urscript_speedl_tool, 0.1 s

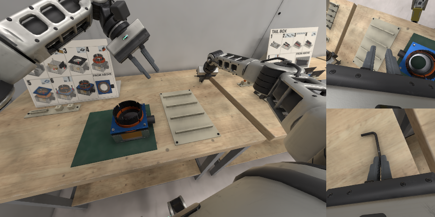R 262 385 662, 1 87 50, 100 -2 1, 5. L -37 159 323, 61 77 -21, -76 49 -43, 24. Base. Head -22 45. Camera 402, 0 71 71, 100 0 0

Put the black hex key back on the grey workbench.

speedl(in_tool([-0.011, -0.002, 0.017, 0.00, 0.00, 0.00]), a=5) # right
rq_move(255) # right
speedl(in_tool([0.000, 0.000, 0.000, 0.00, 0.00, 0.00]), a=5) # left
rq_move(200) # left
set_base([0.000, 0.000, 0.00])
set_head([0.00, 0.00])
